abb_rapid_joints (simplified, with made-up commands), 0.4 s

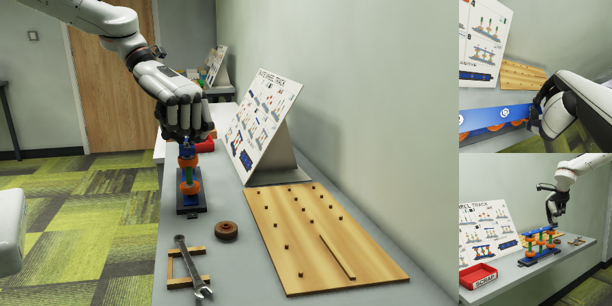R joints 1 -5 121 -60 57 66, 549 -123 953, 1 -5 -100, 55 -83 5, 2, tips 25 48 155, 26 81 157, 9 63 95, -14 58 86, -31 57 77. Torso joints 406. Base. Camera 313 -785 1192, 43 83 -35, 88 -47 -2
MoveAbsJ [1.4,-5.1,121.1,-60.4,57.1,65.7], v10, fine, tool0;
g_MoveTo 2.1;
Set_thumb [24.7,48.4,154.6];
Set_index [26.0,81.1,156.8];
Set_middle [9.3,62.5,94.7];
Set_ring [-13.8,58.4,85.6];
Set_little [-30.8,57.2,77.0];
Set_torso [405.7];
Set_base [0.0,0.0,0.0];

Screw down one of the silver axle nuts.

g_MoveTo 9.7;
Set_thumb [24.7,43.4,154.6];
Set_index [24.9,89.2,156.8];
Set_middle [8.8,61.2,103.6];
Set_ring [-13.8,57.4,92.1];
Set_little [-29.8,55.0,81.8];
Set_base [-0.1,-0.1,0.0];
